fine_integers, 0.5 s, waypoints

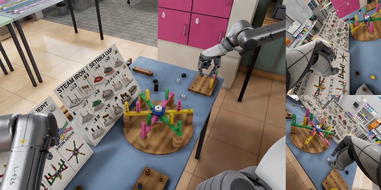R 606 -172 197, 0 1 -100, 55 83 1, 10, tips 15 32 134, 16 69 135, 7 47 80, -11 43 71. L 483 532 243, 0 0 -100, -92 40 0, 32, tips 15 -27 134, 25 -75 135, 7 -75 135, -11 -44 71. Base. Camera -8 464 804, 68 -34 -66, -46 -89 -2
60647,-17195,19724,-9077,-30074,-209,1018,1544,3164,13418,1632,6912,13533,710,4691,7985,-1060,4323,7138,48346,53248,24346,-17196,26274,-29,3223,1461,-2654,13417,2535,-7478,13508,675,-7515,13540,-1080,-4357,7137,0,0,0

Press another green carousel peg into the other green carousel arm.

70719,-33758,18794,-14765,-27751,15,1050,1520,3112,13334,1583,6915,13581,701,4714,7968,-1059,4323,7148,48364,53214,24400,-17190,26262,-35,3211,1439,-2577,13417,2534,-7399,13507,672,-7558,13539,-1078,-4358,7146,-7,21,-3
